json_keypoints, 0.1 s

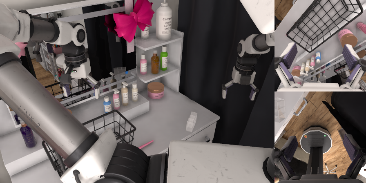R 661 -97 200, 0 0 -100, 0 -100 0, 96. L 440 474 309, 0 0 -100, 0 100 0, 96. Camera -178 168 743, 83 15 -54, 16 -99 -3
{"right": {"points": [660.6, -96.6, 320.1, 660.6, -38.7, 200.0, 660.6, -154.7, 200.1]}, "left": {"points": [440.0, 474.7, 428.9, 439.8, 532.5, 308.8, 439.9, 416.5, 309.0]}}

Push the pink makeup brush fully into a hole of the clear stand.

{"right": {"points": [660.9, -96.8, 320.1, 660.8, -38.8, 200.1, 660.8, -154.8, 200.2]}, "left": {"points": [440.1, 474.9, 406.8, 440.1, 532.8, 286.7, 440.2, 416.8, 286.8]}}
